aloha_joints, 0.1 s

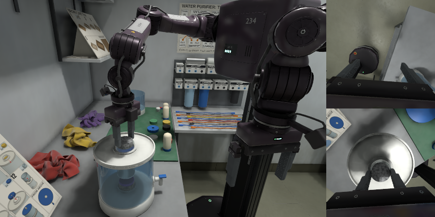R joints 95 9 -114 68 -70 13 33, 557 -47 1003, 0 0 -100, -89 -45 0, 50. L joints 124 66 -135 123 -72 4 -147, 383 300 1047, 0 0 -100, 94 -33 0, 110. Torso joints 856. Base. Camera 726 469 1322, -48 -80 -36, -86 50 3
[2.167, 1.160, -2.357, 2.151, -1.254, 0.068, -2.571, 1.00, 1.660, 0.156, -1.982, 1.190, -1.228, 0.224, 0.584, 0.46, 0.856, 0.000, 0.000, 0.000]

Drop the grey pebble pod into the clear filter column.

[2.167, 1.161, -2.357, 2.152, -1.254, 0.068, -2.571, 1.00, 1.657, 0.157, -1.982, 1.191, -1.225, 0.220, 0.585, 0.37, 0.856, 0.000, 0.000, 0.000]
